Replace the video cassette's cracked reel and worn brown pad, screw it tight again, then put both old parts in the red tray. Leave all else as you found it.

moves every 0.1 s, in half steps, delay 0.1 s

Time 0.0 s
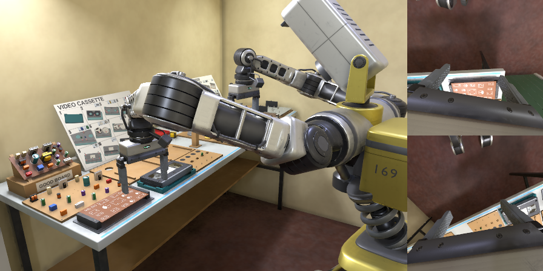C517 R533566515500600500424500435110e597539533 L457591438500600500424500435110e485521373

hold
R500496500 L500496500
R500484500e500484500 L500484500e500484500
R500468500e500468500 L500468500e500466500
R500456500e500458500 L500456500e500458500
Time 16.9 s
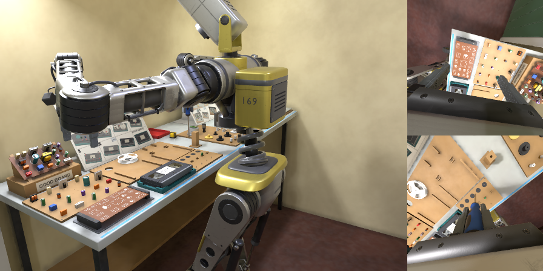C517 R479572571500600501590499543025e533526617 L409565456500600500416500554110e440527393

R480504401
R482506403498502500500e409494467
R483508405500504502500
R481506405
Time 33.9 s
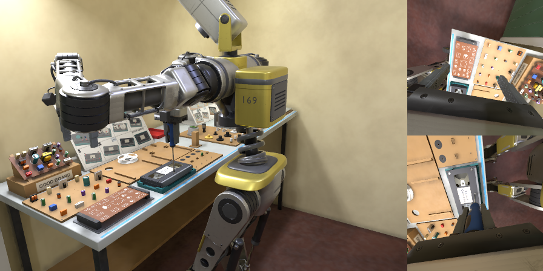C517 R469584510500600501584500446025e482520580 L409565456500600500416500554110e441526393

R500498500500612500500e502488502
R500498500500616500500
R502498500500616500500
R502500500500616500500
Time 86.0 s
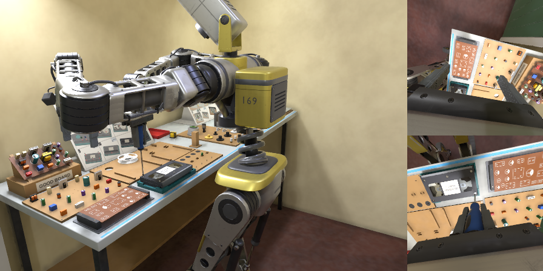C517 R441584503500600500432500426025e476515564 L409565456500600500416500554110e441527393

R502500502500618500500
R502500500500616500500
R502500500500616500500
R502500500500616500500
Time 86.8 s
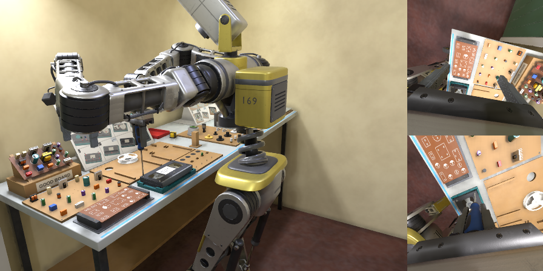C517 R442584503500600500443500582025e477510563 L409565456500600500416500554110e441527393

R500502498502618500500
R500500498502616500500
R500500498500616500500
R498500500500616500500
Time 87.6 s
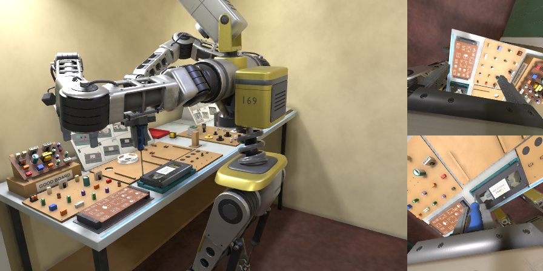C517 R441585502500600500593500537025e479500557 L409565456500600500416500554110e441527393

R498506500500568500500
R500512500500516500500
R500514500500454500500
R502514500500404500500
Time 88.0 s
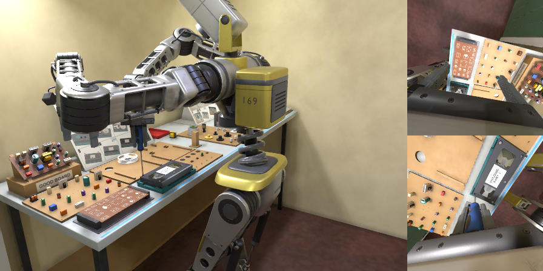C517 R441585502500600500599500515025e479498554 L409565456500600500416500554110e441527393

R502514500500384500500
R502514502500380500500
R502514502498380500500
R500514502498380498500
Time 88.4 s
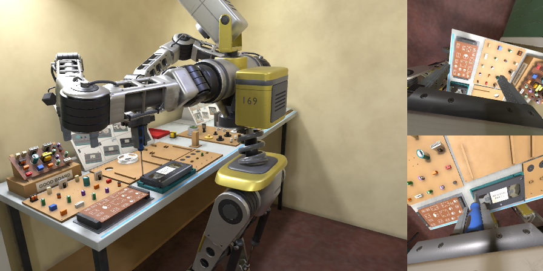C517 R442585502500600500544500590025e478504559 L409565456500600500416500554110e441527393

R500514502500380500500
R500514502500380500500
R500512504500380500500
R500512504500380500500
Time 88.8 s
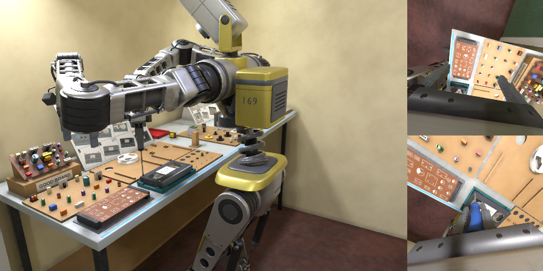C517 R442585503500600500457500590025e477509561 L409565456500600500416500554110e441527393

R500512504500380500500
R500512504500380500500
R500512504500380500500
R498512502500380500500
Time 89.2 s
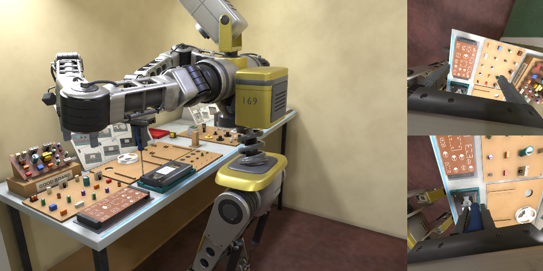C517 R442585503500600500403500523025e477513563 L409565456500600500416500554110e441527393

R498512502500380500500e498514502
R498512502500382500500
R498512502500382500500
R496512502500380500500
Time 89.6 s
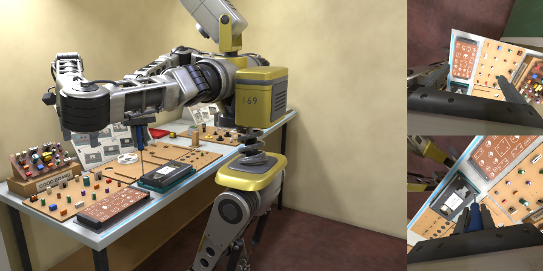C517 R441585503501600500421501439025e476515564 L409565456500600500416500554110e441527393

R498512500500380500500
R498512500500380502500
R498512500498380502500
R498512502498380500500
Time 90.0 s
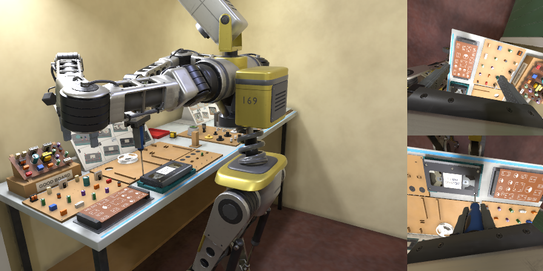C517 R441585503501600500499500400025e476518564 L409565456500600500416500554110e441527393

R498512500500380500500
R500512500500390500500
R500512500500430500500
hold
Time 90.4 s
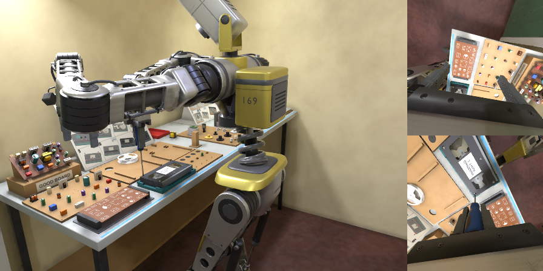C517 R441585502501600501564500423025e476519564 L409565456500600500416500554110e441527393

hold
hold
R500504502
R500498502498506500500
R500496502500548500500
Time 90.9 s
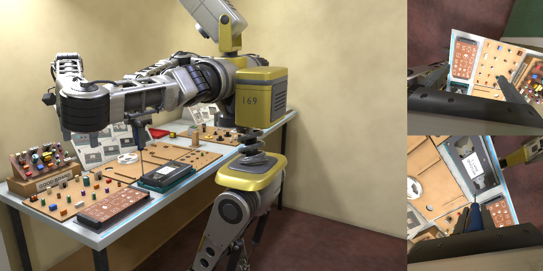C517 R441584503501600500566500425025e476519565 L409565456500600500416500554110e441527393

R500496500500592500500
R500500500500612502500e500486498
R500502502500616500500
R502500500500616500500
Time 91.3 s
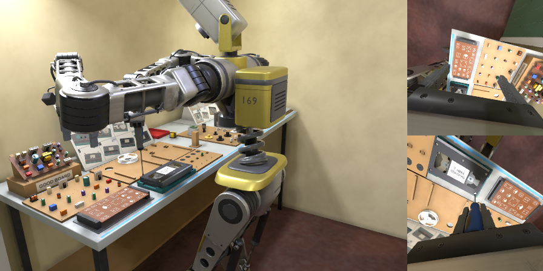C517 R441584503500600500493500400025e476517564 L409565456500600500416500554110e441526393

R500500500500616500500
R500500502500616500500
R500498502500616500500
R502498502500616500500e502482498
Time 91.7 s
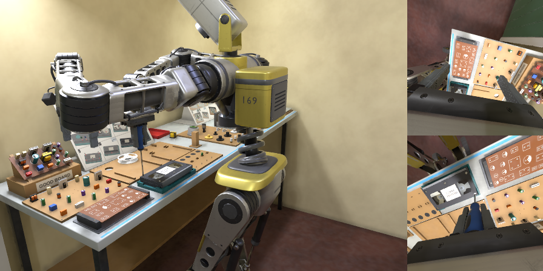C517 R441584503500600500418500443025e476515564 L409565456500600500416500554110e441526393

R502500500500618500500
R500500500500618500500
R500500500500616500500
R500500500500616500500
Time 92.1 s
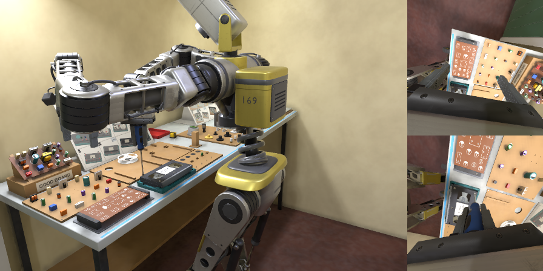C517 R441584503500600500404500529025e477511563 L409565456500600500416500554110e441526393

R500500498500616500500
R502500498500616500500e503476490
R502500500502616500500
R500500498500618500500
